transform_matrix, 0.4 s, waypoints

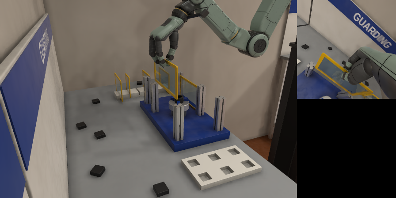R 645 40 297, 1 -1 -100, 99 15 1, 0, tips 20 46 149, 27 64 150, 5 65 149, -16 63 146. Base. Camera 900 873 532, -20 -89 -41, -97 23 -4
matrix: -0.154 0.988 0.007 0.645 0.988 0.154 -0.005 0.040 -0.006 0.007 -1.000 0.297; gripper: 0.000; thumb: 0.020 0.046 0.149; index: 0.027 0.064 0.150; middle: 0.005 0.065 0.149; ring: -0.016 0.063 0.146
base: 0.000 0.000 0.000

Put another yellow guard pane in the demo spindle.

matrix: -0.160 0.987 0.010 0.646 0.987 0.161 -0.004 0.051 -0.006 0.009 -1.000 0.289; thumb: 0.021 0.059 0.144; index: 0.027 0.057 0.148; middle: 0.005 0.064 0.148; ring: -0.016 0.061 0.145
